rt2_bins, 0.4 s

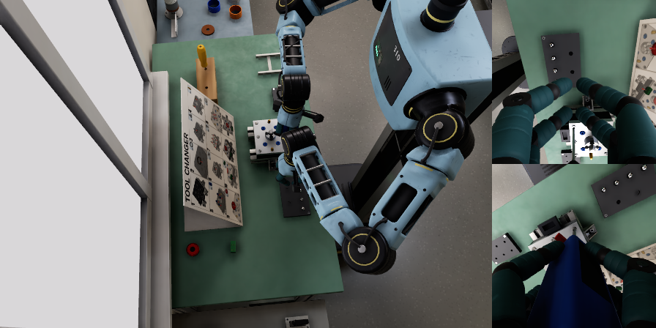R 331 -1 1059, 0 -3 -100, 44 90 -2, 18, tips 20 -16 129, 19 18 130, -19 17 130, -19 -17 130. L 340 147 1034, 0 0 -100, 100 -7 0, 3, tips 19 10 131, 19 -10 131, -19 -9 131, -19 10 131. Base. Camera 482 577 2106, -1 -41 -91, -100 8 -2

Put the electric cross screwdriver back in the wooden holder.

0 128 128 130 128 128 128 248 128 128 128 128 128 128 128 128 128 128 128 128 128 128 128 128 128 128 247 128 128 128 128 128 128 128 128 128 128 128 128 128 128 128
